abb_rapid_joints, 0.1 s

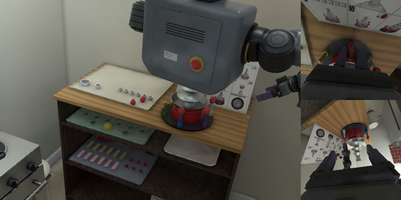R joints -53 116 19 126 -8 21 60, 376 -182 269, 7 76 -64, -100 9 0, 94. L joints 75 33 -99 84 -71 -11 -29, 501 197 106, 1 0 -100, 19 -98 0, 28. Torso joints 609. Base. Camera -896 -429 861, 73 48 -49, 58 -81 7
T_ROB_R: MoveAbsJ [-53.0,116.3,18.5,125.8,-8.5,21.0,59.8], vmax, fine, tool0;
T_ROB_R: g_MoveTo 94.0;
T_ROB_L: MoveAbsJ [74.5,32.7,-99.0,83.7,-71.1,-11.4,-28.7], vmax, fine, tool0;
T_ROB_L: g_MoveTo 28.4;
Set_torso [609.0];
Set_base [0.0,0.0,0.0];

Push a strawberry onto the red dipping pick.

T_ROB_L: MoveAbsJ [74.0,32.7,-99.2,83.3,-70.6,-11.7,-29.0], vmax, fine, tool0;
T_ROB_L: g_MoveTo 23.0;
Set_base [0.1,0.0,0.0];
